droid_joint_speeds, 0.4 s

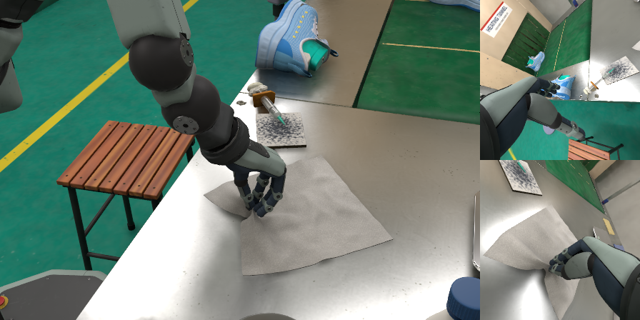R joints 140 8 -52 128 -45 10 -33, 385 -402 40, -9 1 -100, 99 -8 -9, 0, tips 12 32 105, 19 41 105, 3 40 106, -10 38 103. L joints 159 -5 60 105 51 -23 19, 434 -49 235, 0 0 -100, -100 0 0, 81, tips 13 10 103, 18 -89 104, 3 -89 105, -11 -90 102. Torso joints 630. Camera 130 -946 543, 32 75 -58, 90 -43 -5

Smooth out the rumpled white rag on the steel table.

[-0.09, -0.14, 0.10, -0.34, 0.13, -0.42, 0.42, 1.00, 0.000, 0.000, 0.000, 0.000, 0.000, 0.000, 0.000, 0.000, 0.000, 0.000, 0.000, 0.000, 0.00, 0.00, 0.00, 0.00, 0.00, 0.00, 0.00, 0.00, 0.000, 0.000, 0.000, 0.000, 0.000, 0.000, 0.000, 0.000, 0.000, 0.000, 0.000, 0.000, 0.000]
